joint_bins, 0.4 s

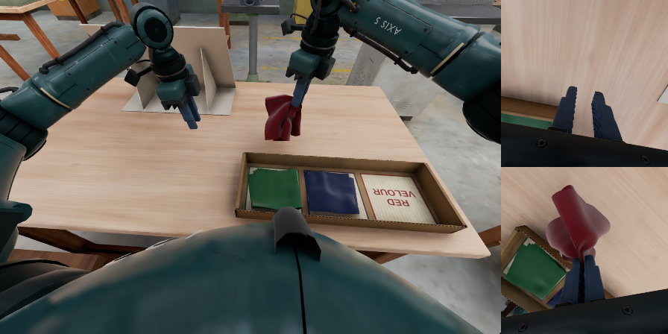R joints 92 13 -78 68 -91 97 -5, 547 -30 167, 2 10 -99, 87 -50 -3, 4. L joints 71 48 -58 100 85 -103 -38, 475 230 123, 2 -13 -99, 100 8 0, 21. Torso joints 360. Base. Head 10 52. Camera 103 13 441, 61 11 -79, 17 -98 0

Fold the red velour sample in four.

127 128 131 127 131 126 83 9 128 128 128 128 128 128 128 49 128 128 128 128 128 128
